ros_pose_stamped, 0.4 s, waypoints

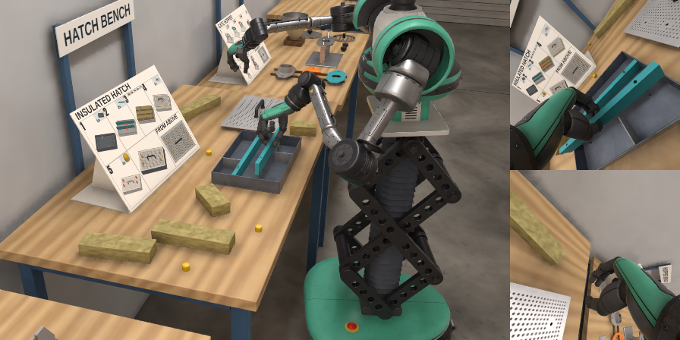R 492 -477 138, -14 -35 -93, 85 -52 7, 26, tips 15 26 124, 24 67 125, 7 67 125, -10 40 66, -21 39 59. L 372 37 82, 7 21 -98, -96 29 -1, 6, tips 15 -36 124, 23 -58 125, 7 -57 125, -10 -43 56, -22 -42 51. Base. Camera 385 1581 831, 2 -88 -48, -100 -3 1
right_pose: {position: {x: 0.4919, y: -0.4768, z: 0.1379}, orientation: {x: 0.860, y: 0.474, z: -0.148, w: 0.121}}
right_gripper: {position: 0.0256}
right_thumb: {thumb_x: 0.0147, thumb_y: 0.0264, thumb_z: 0.1244}
right_index: {index_x: 0.0236, index_y: 0.0667, index_z: 0.1251}
right_middle: {middle_x: 0.0066, middle_y: 0.0674, middle_z: 0.1254}
right_ring: {ring_x: -0.0099, ring_y: 0.0403, ring_z: 0.0663}
right_little: {little_x: -0.0211, little_y: 0.0392, little_z: 0.0594}
left_pose: {position: {x: 0.3717, y: 0.0372, z: 0.0822}, orientation: {x: -0.591, y: 0.799, z: 0.062, w: 0.092}}
left_gripper: {position: 0.0062}
left_thumb: {thumb_x: 0.0147, thumb_y: -0.0360, thumb_z: 0.1243}
left_index: {index_x: 0.0230, index_y: -0.0575, index_z: 0.1248}
left_middle: {middle_x: 0.0071, middle_y: -0.0568, middle_z: 0.1250}
left_ring: {ring_x: -0.0101, ring_y: -0.0431, ring_z: 0.0556}
left_little: {little_x: -0.0220, little_y: -0.0419, little_z: 0.0509}
base: {forward: 0.0000, left: 0.0000, turn_left: 0.000}

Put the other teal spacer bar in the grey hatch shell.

right_pose: {position: {x: 0.4923, y: -0.4768, z: 0.1377}, orientation: {x: 0.859, y: 0.474, z: -0.148, w: 0.121}}
right_gripper: {position: 0.0255}
right_thumb: {thumb_x: 0.0148, thumb_y: 0.0264, thumb_z: 0.1244}
right_index: {index_x: 0.0235, index_y: 0.0668, index_z: 0.1251}
right_middle: {middle_x: 0.0066, middle_y: 0.0675, middle_z: 0.1253}
right_ring: {ring_x: -0.0100, ring_y: 0.0403, ring_z: 0.0664}
right_little: {little_x: -0.0215, little_y: 0.0391, little_z: 0.0587}
left_pose: {position: {x: 0.3716, y: 0.0372, z: 0.0778}, orientation: {x: -0.591, y: 0.799, z: 0.062, w: 0.091}}
left_gripper: {position: 0.0000}
left_thumb: {thumb_x: 0.0150, thumb_y: -0.0545, thumb_z: 0.1172}
left_index: {index_x: 0.0219, index_y: -0.0495, index_z: 0.1218}
left_middle: {middle_x: 0.0058, middle_y: -0.0454, middle_z: 0.1193}
left_ring: {ring_x: -0.0102, ring_y: -0.0433, ring_z: 0.0554}
left_little: {little_x: -0.0216, little_y: -0.0419, little_z: 0.0508}
